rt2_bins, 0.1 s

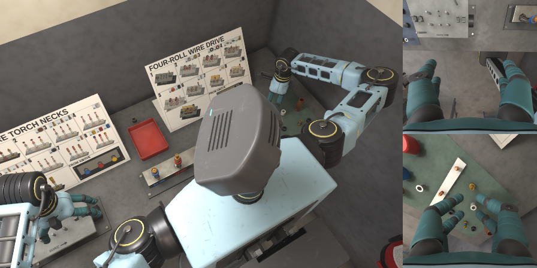R 414 -437 93, -1 0 -100, 62 -78 -1, 21, tips 19 -18 131, 19 19 131, -19 19 131, -19 -19 132. L 244 373 333, 0 0 -100, 0 -100 0, 112, tips 19 66 131, 19 -66 131, -19 -66 131, -19 66 131. Base. Camera -88 165 1079, 45 -23 -86, -49 -87 -2

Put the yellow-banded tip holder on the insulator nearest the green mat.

0 128 127 121 128 127 129 207 128 128 128 128 128 128 128 128 128 128 128 128 128 128 128 128 128 128 0 128 128 128 128 128 128 128 128 128 128 128 128 128 128 128
